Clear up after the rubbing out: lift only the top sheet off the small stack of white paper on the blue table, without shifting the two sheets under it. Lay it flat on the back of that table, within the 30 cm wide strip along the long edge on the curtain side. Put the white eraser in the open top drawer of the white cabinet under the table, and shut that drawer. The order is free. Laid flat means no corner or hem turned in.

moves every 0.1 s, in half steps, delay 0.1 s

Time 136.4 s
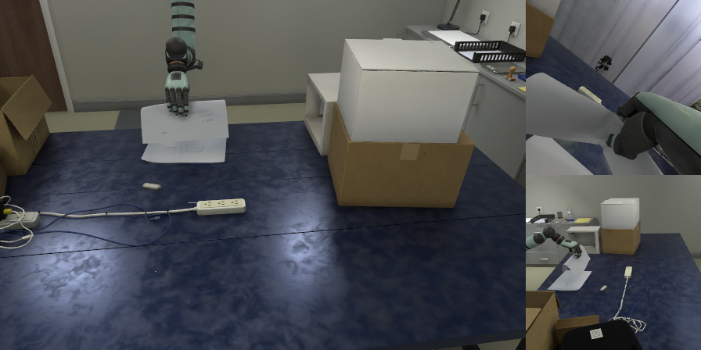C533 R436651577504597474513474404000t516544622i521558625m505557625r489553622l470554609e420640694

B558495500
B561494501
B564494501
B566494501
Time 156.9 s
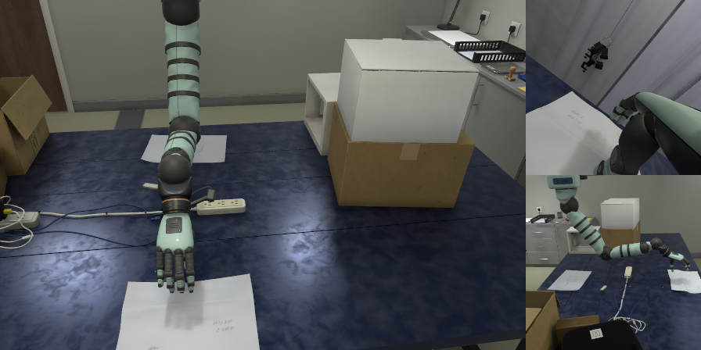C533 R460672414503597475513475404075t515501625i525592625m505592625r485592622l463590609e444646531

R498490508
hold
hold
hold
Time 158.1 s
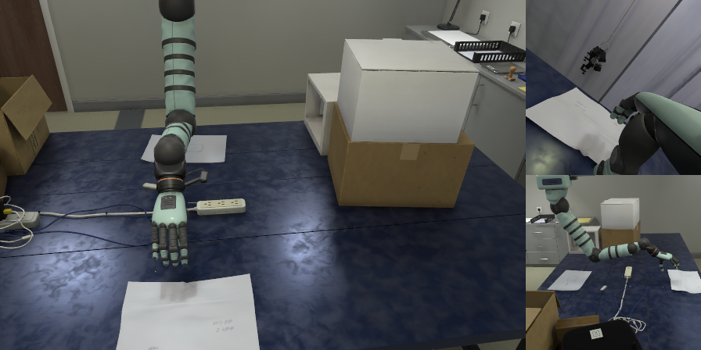C533 R453670432503596473513473405075t515501625i525592625m505592625r485592622l463590609e438648549

R499502503 B443493500
B439492500
B436491501
B434491501
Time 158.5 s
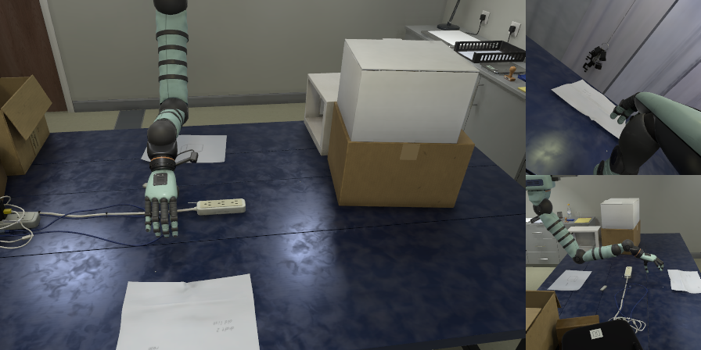C533 R444670456503596473513473405075t515501625i525592625m505592625r485592622l463590609e428648572

B432491501
B432491501
B433491501
B435491500
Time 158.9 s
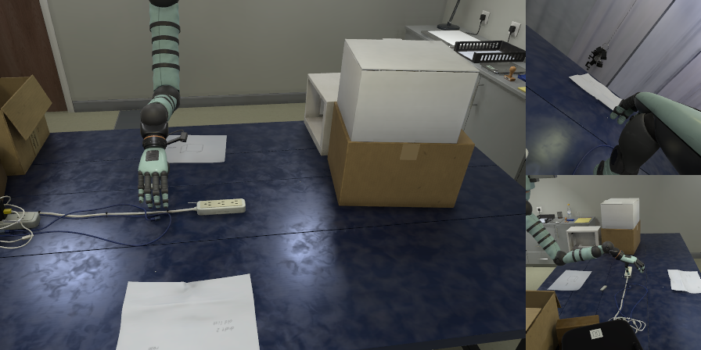C533 R433670485503596473513473405075t515501625i525592625m505592625r485592622l463590609e417648601

B438492500
B442493501
B447493501
B453493500
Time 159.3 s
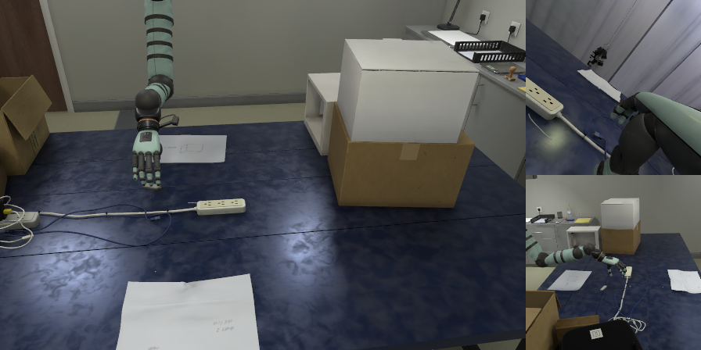C533 R423670511504596473514473405075t515501625i525592625m505592625r485592622l463590609e407648627

B459494500
B466496501
B474497501
B482498500
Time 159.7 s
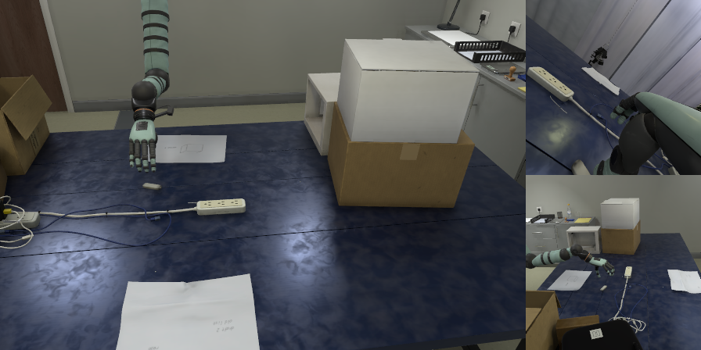C533 R416670527504596473514473405075t515501625i525592625m505592625r485592622l463590609e400648644

B491498500
hold
hold
hold
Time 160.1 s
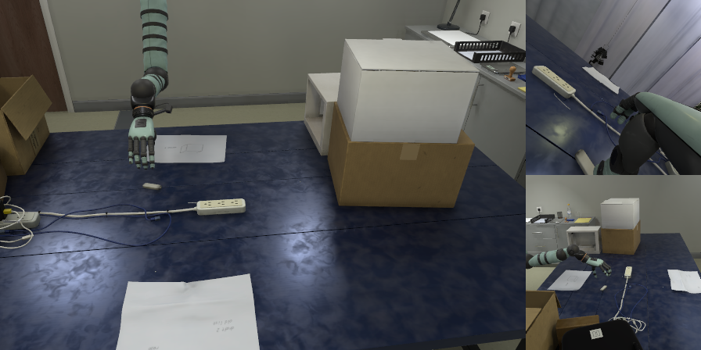C533 R415670530504596473514472405075t515501625i525592625m505592625r485592622l463590609e398648649

hold
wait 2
Ri500501500
Rt500497500i500504501m500488497r500494499l500501500
Rt500492499i501508500m500465483r502472492l503485502
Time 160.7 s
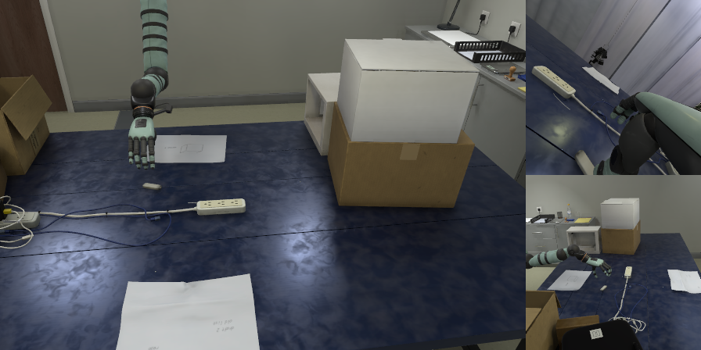C533 R415670530504596473514473405075t515501625i525592626m505592625r485592622l463590609e398648649

Rt501491500i501508500m500457465r504451470l509458492
Rt501492500i501508499m500468458r503457453l510447467
Rt500493499m500485467r501477454l506465451
Ri500503499m500495484l502488462
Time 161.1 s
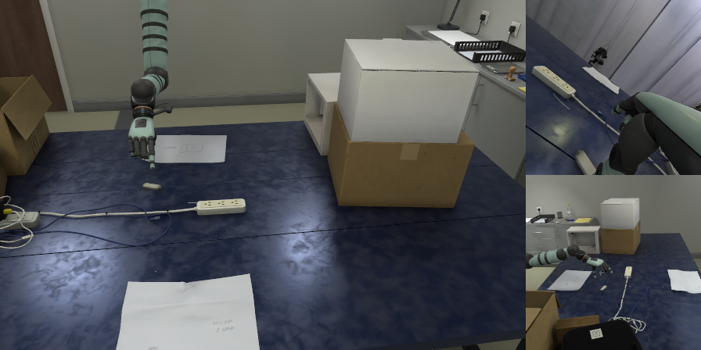C533 R415670530504596473514473405069t515490624i526604625m505545581r489540577l474536579e398648649

Rm500498493
Rl500500496
R500502500502502499500t500502500i500499500r500500499l500501497
R500506500503504496500t500502501i500501500
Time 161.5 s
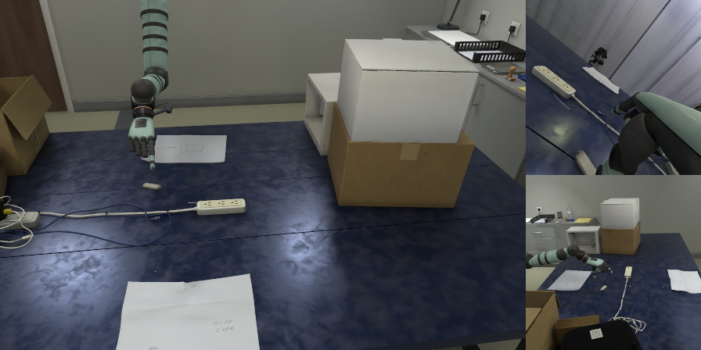C533 R415670530504596473513473405070t515488623i526603625m505543574r489540567l473536562e398648649

R500510500503508494500t500504501i500499500
R496512500506512490500
R498514501506512490500t500505501i500500499
R497514499507512492500i500500499
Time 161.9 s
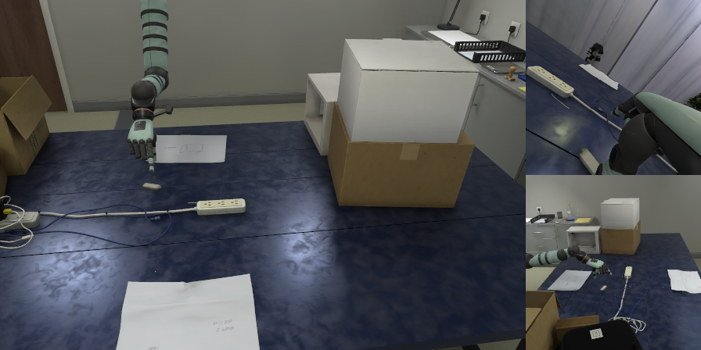C533 R415672530508597476505475403063t515492624i525597627m505543574r489540566l473537560e398648649

R498514501507512492500t500505500i500501499
R497514499506514490500i500502499
R498516501508514489500t500504500i500501498
R498514501508512489500t500504500i500498498
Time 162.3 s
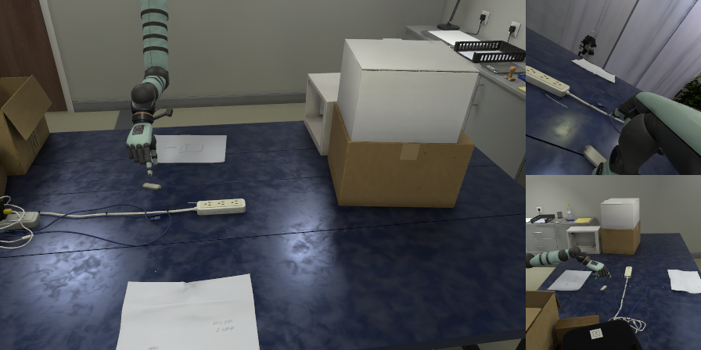C533 R414676530513597480494481402056t515497624i525594628m505543574r489540566l473537560e399648648

R497514499506512490500t500510501i500498500m500500499r500500499l500500499
R496516500507512492500t500501500i501505499m500501500r500499500
R498514501507512492500t500502500i500502500m500500501r500500501
R498512501506514490500t500502496i500497499m500500501r500500501
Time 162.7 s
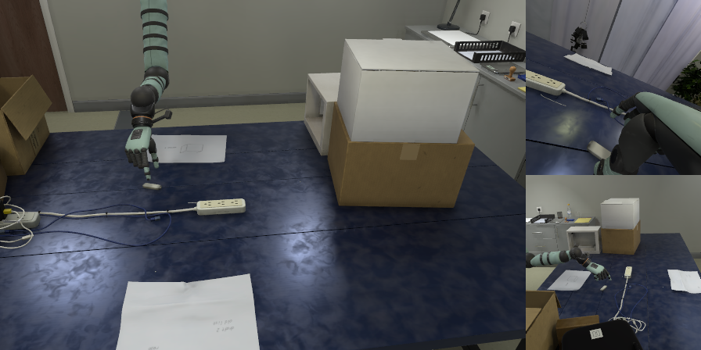C533 R414679530518597484483487402052t515503625i525596626m505544574r489540566l473537559e399647647

R498514501506514490500i499491497
R497516499506512490500t500504494i499491493
R497514499508512489500t500504493i500491489
R496514500509512491500t500505493i500496493
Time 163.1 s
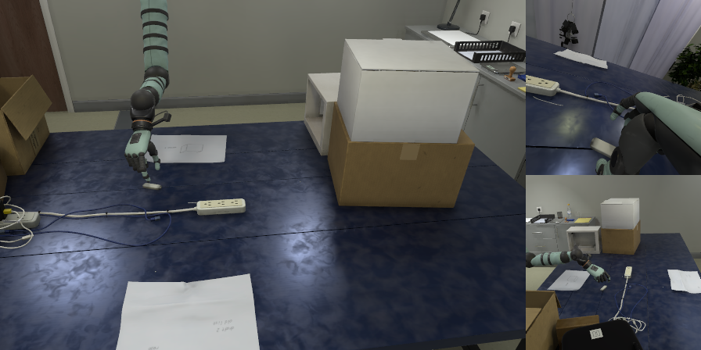C533 R414682530525596486473493404042t516507620i524585622m505544575r489540567l473537559e399647647

R498514501507512492500t500505493i500496493
R498514501506514490500t500505493i500496494
R498514501506512490500t500505494i500495494
R497510499503508494500t500505499i500495499m500500499r500500499
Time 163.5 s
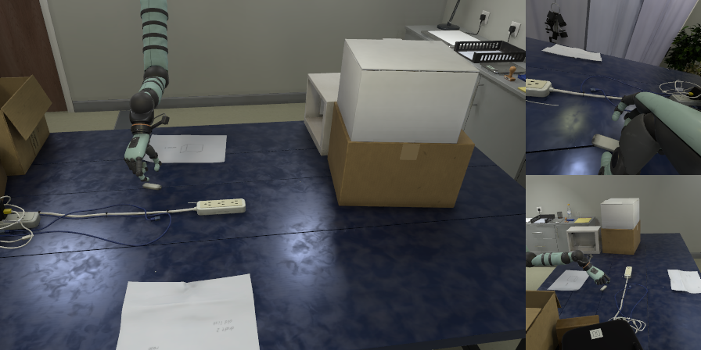C533 R414685531531594489463501407032t516514611i524579612m505544575r489540567l473537559e399646645

R498506501503504496500t500500499i500499499
R501502502502502499500t500502500i500497499
Rt500508498i499493497m500500497r500500497l500501498
Rt500500499i500501500m500500501r500500501l500500501
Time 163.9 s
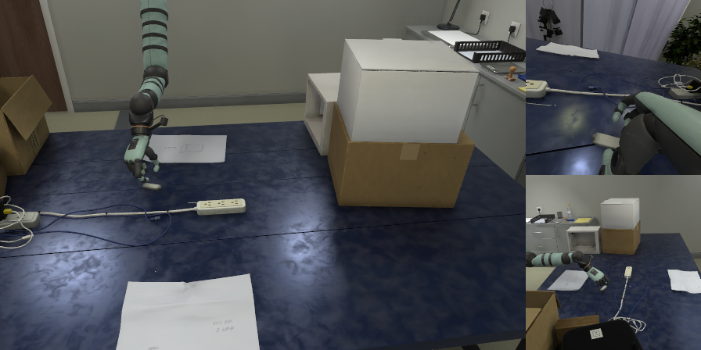C533 R413686531533594489460503408027t516517609i523575610m505544574r489540566l473537559e399646645

Rm500500501r500500501l500500501
R500506500t500497500i501503501
R499514498t500499500
R499520498500502500500t500502500
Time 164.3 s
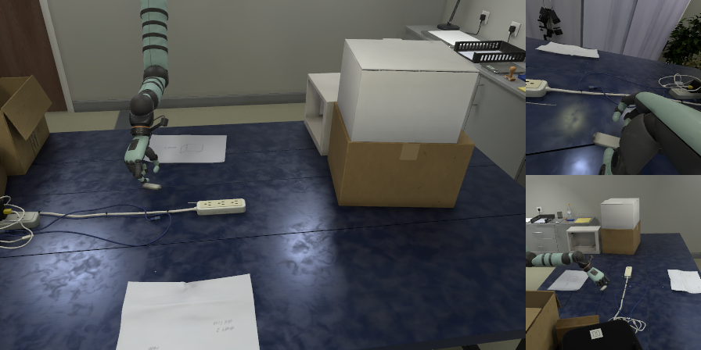C533 R414687531532594489460503408027t516517608i524576610m505544574r489540566l473537560e399646645

R498522501t500501500i500499500
R501522502500502500500t500502500
R500522500500504500500t500503500i500497499m500500499r500500499l500500499
R499522498t500501500i500499500m500499500r500500501l500501500
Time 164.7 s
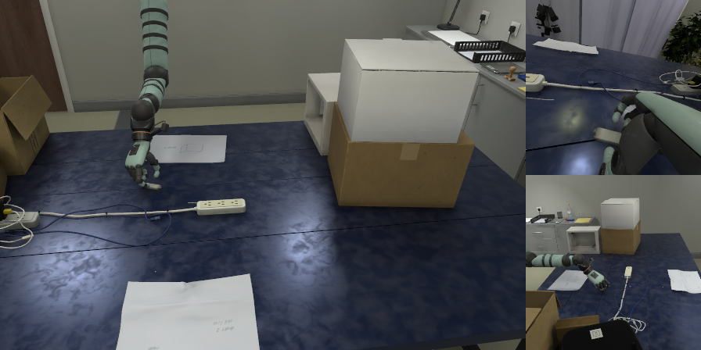C533 R413692531532594489459503409025t516519608i523575610m505544574r489540566l473537560e399646645

R499522498500502500500m500500501r500500501l500501500
R498518501t500503500i500497500m500500499r500500499l500500499
R500508500t500501500i500499500m500501500r500500499l500499500
Rt500502499i500497499m500500499
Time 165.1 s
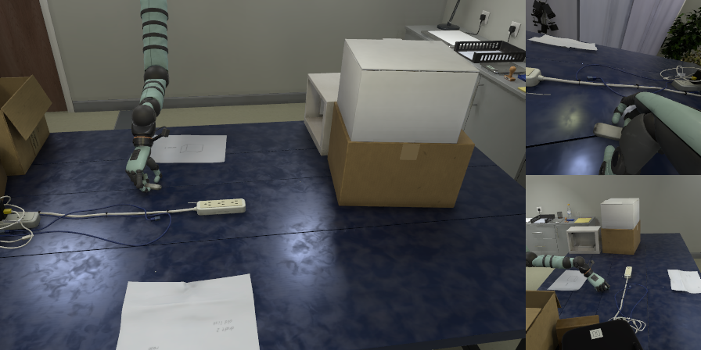C533 R413696531532594488457504410021t516521608i523572609m505544574r489540566l473538559e400646645

Rt500499500i500500501m500500501r500500501l500500501
Ri500499500
Rt500503501i500496501
Rt500504500i500495500
Rt500505500
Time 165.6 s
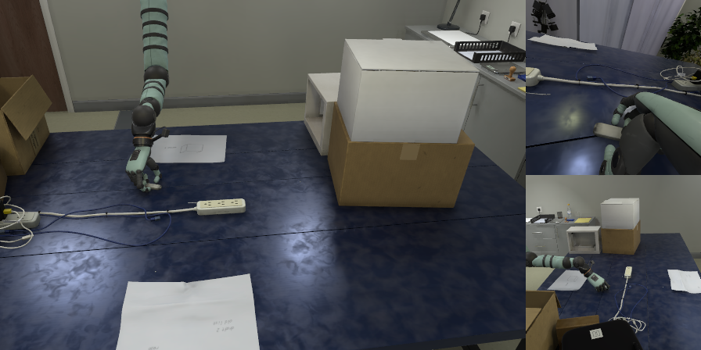C533 R413696530532594488457503410019t516522608i523569610m505544574r489540566l473538560e400646645

Ri499495500
Ri499495500
Rt499502500i499495500
Rt499502500i499495500
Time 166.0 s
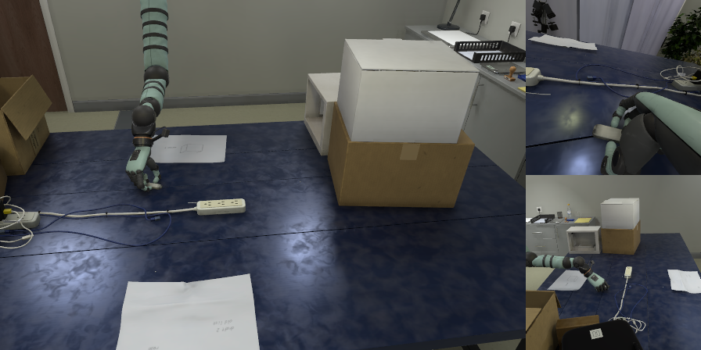C533 R413696531532594488457504410011t516527608i522563610m505544574r489540566l473538560e400646645

Rt499503500i499495500
Rt500504501i500499500
Rt500501500i500498499m500500499r500500499
Rt501503498i500496497m500500497r500500497l500500498
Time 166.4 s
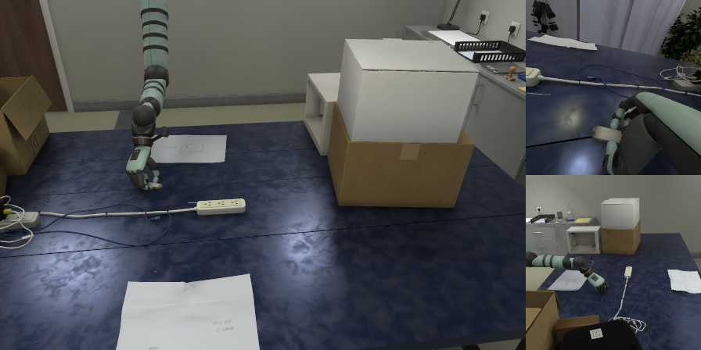C533 R413696531532594488457504410008t515528608i522560610m505544574r489540566l473538560e400646645

Rt501504498i500494496
Ri500495497m500500497r500500497l500500497
Ri500496499m500500497r500500497
Rt500503500i500497500m500500497r500500497l500500498
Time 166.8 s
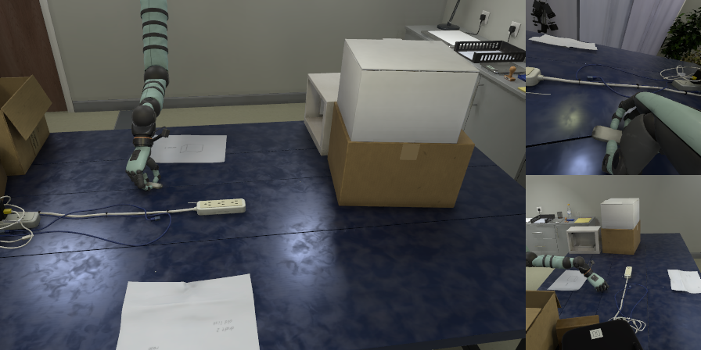C533 R413696531532594489457504410008t516528608i522559609m505544571r489540563l473538557e400646645

Rm500500497r500500497l500500498
Rr500501498
Rl500501499
R501500502
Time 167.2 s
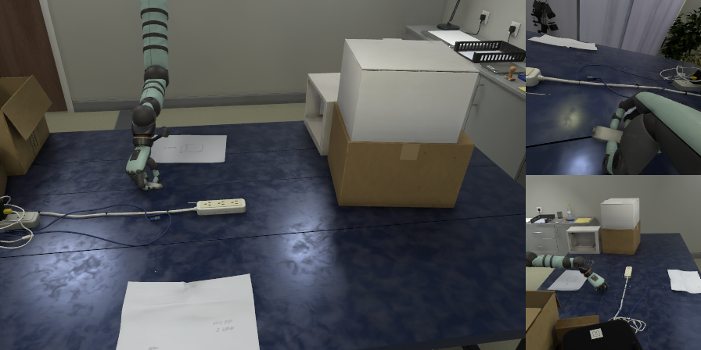C533 R413696531532594488457504410008t516528608i522559610m505544568r489541560l473538555e400646645

R501488502
R500476500
R500468500
R499466507
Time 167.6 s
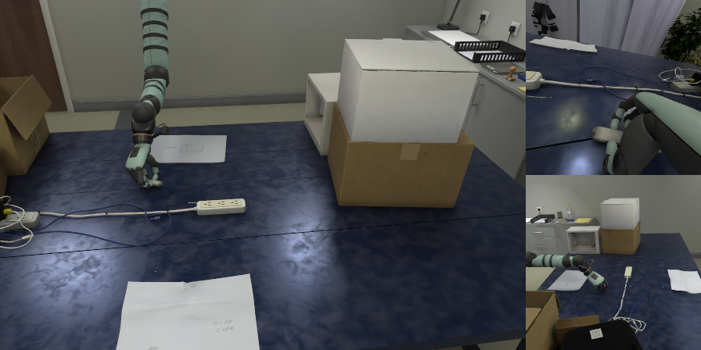C533 R413693531532594488457504410008t515528608i522559610m505544568r488541559l473539555e400646645

R498472522498500501500
R496476534
R494480551497498499500
R493484566496496500500i500496498r500500501
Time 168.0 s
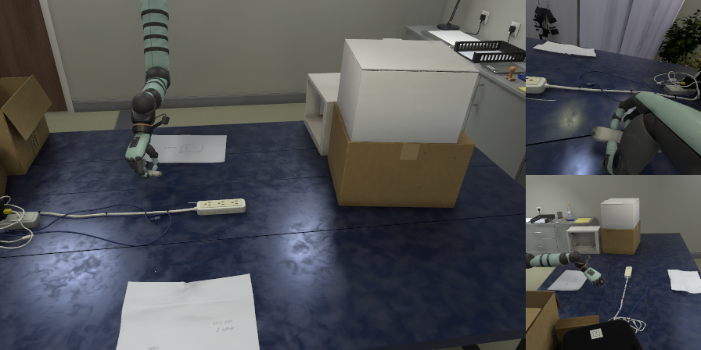C533 R413687537532594487457502410008t515528608i522559610m505544568r488541559l473539555e400649649

R492488576t501504499l500500499
R493486575498498501500i500495497m500500499r500501499
R493484570496496502500t501505498m500501498r500501498l500501498
R492486573496496502500t501506498i500495497m500500497
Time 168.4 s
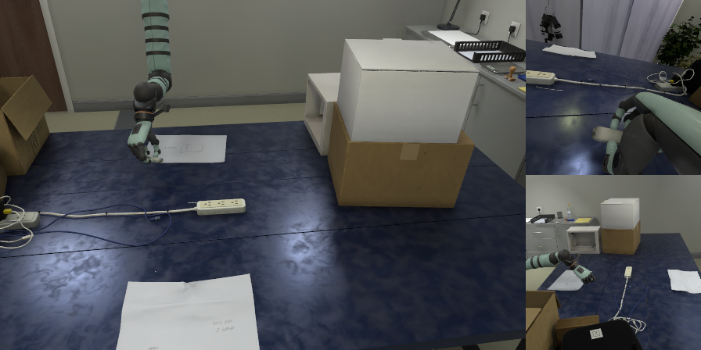C533 R411683555531594485460499408008t515528608i522559610m505544567r488542559l473539554e398658668

R492488576498498501500i500494497m500500497r500501498l500501498
R492486573497498499500m500501497r500501498
R494486572496496500500t501506498
R492488573496496502500l500501499
